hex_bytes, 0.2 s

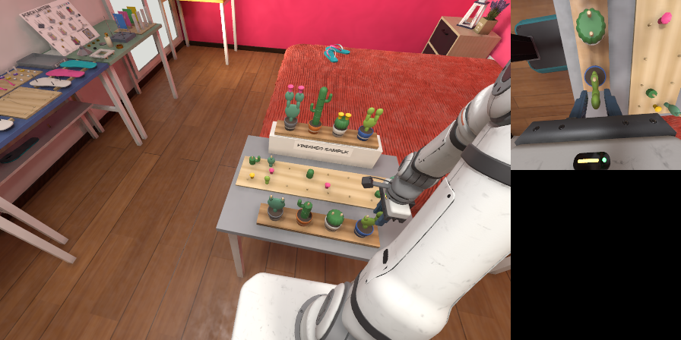R 379 621 329, 0 100 0, 21 0 98, 30. Base. Camera 752, 0 77 64, 100 0 0

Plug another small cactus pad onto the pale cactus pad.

7F17F87DC800800800B99800800800
